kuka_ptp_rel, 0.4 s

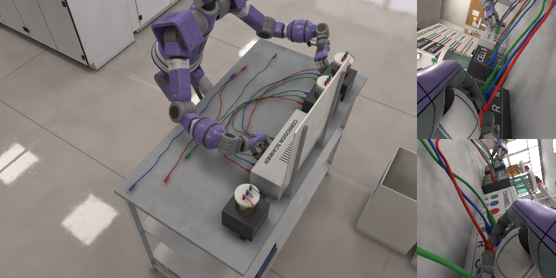R joints 52 35 3 74 87 -79 -109, 579 -304 40, 60 20 -78, 0 97 24, 0, tips 19 38 104, 19 57 107, 6 45 63, -10 43 55. L joints 50 32 4 73 94 -77 -108, 579 276 43, 61 -32 -73, -1 91 -41, 0, tips 21 -37 105, 19 -57 108, 7 -45 63, -10 -44 56. Torso joints 432. Base. Camera 965 -1217 1331, -38 50 -78, 82 57 -3

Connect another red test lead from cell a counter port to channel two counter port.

R: PTP_REL {A1 -3.83, A2 1.06, A3 1.90, A4 5.21, A5 0.92, A6 0.00, A7 2.02}
R: GRIP(0.2)
R: SET_thumb({thumb_x -1.5, thumb_y -21.5, thumb_z 12.0})
R: SET_index({index_x -5.1, index_y 21.6, index_z 14.7})
L: PTP_REL {A1 -3.72, A2 0.83, A3 1.71, A4 5.12, A5 0.70, A6 0.21, A7 1.93}
L: GRIP(1.0)
L: SET_thumb({thumb_x 0.0, thumb_y 21.7, thumb_z 12.6})
L: SET_index({index_x -4.9, index_y -20.6, index_z 13.0})
SET_base({forward 0.9, left 0.0, turn_left 0.02})
